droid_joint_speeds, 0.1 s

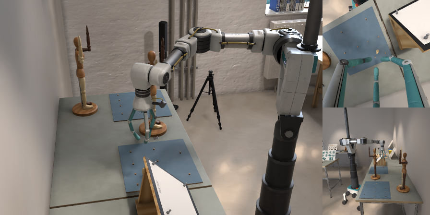R joints 93 -3 -98 72 94 -83 19, 594 165 203, 0 0 -100, 55 83 0, 32, tips 0 -23 200, 20 11 199, -19 12 199. Torso joints 491. Base. Camera 286 1457 1050, 16 -87 -47, -98 -18 0

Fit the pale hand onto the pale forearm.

[-0.27, -0.19, -0.27, -0.34, -0.09, 0.28, -0.25, 0.82, 0.000, 0.000, 0.000, 0.000, 0.000, 0.000, 0.000, 0.000, 0.000, -0.002, 0.000, 0.000, 0.00]
